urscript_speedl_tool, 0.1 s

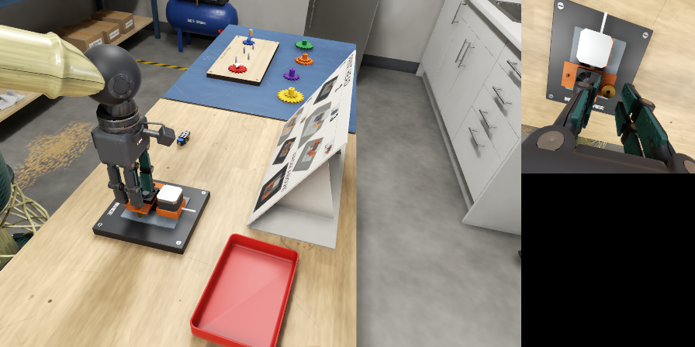R -203 469 474, 0 100 0, -21 0 -98, 33. Camera 573, 5 65 76, 100 -8 0

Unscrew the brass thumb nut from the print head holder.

speedl(in_tool([-0.003, -0.011, 0.042, 0.00, 0.00, 0.00]), a=5)
rq_move(180)
